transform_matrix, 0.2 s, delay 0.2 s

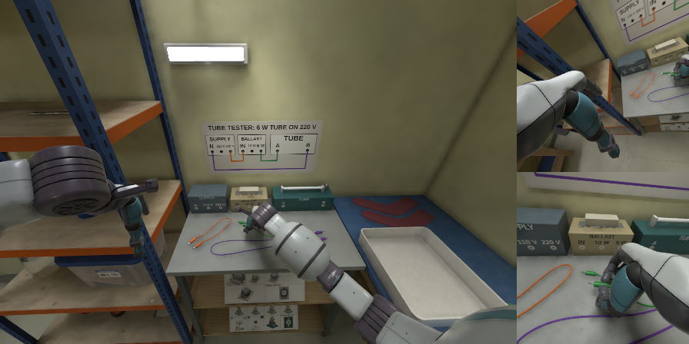R 772 -268 37, 26 34 -90, 72 -69 -5, 0, tips 25 41 133, 28 69 136, 9 55 81. L 594 93 362, 0 0 -100, -100 0 0, 119, tips 21 14 152, 30 -130 154, 6 -130 154. Base. Head -25 31. Camera 145 -37 743, 78 -36 -51, -42 -91 0
right matrix: 0.639 0.724 0.260 0.772 0.642 -0.688 0.339 -0.268 0.425 -0.050 -0.904 0.037; gripper: 0.000; thumb: 0.025 0.041 0.133; index: 0.028 0.069 0.136; middle: 0.009 0.055 0.081
left matrix: 0.000 -1.000 0.001 0.594 -1.000 0.000 -0.001 0.093 0.001 -0.001 -1.000 0.362; gripper: 0.119; thumb: 0.021 0.014 0.152; index: 0.030 -0.130 0.154; middle: 0.006 -0.130 0.154
base: 0.000 0.000 0.000
head: -0.429 0.541

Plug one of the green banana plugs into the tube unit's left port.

right matrix: 0.819 0.490 0.298 0.764 0.404 -0.862 0.308 -0.315 0.407 -0.132 -0.904 0.048; thumb: 0.025 0.046 0.131; index: 0.028 0.064 0.133; middle: 0.009 0.056 0.079
left matrix: 0.000 -1.000 0.000 0.594 -1.000 0.000 0.000 0.093 0.000 0.000 -1.000 0.362
